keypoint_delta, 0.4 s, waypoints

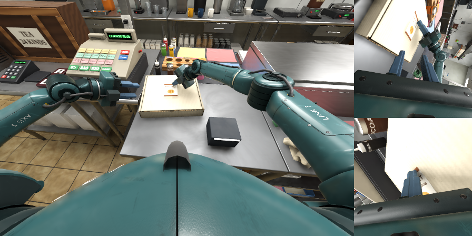R -14 424 596, -56 71 43, 56 71 -43, 0. L -173 307 381, 64 50 59, 43 -86 27, 36. Base. Head 0 52. Camera 495, 0 79 62, 100 0 0

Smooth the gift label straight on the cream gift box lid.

R493496497502501498502500498 L500501501499499500499499500 B500500500 E499500
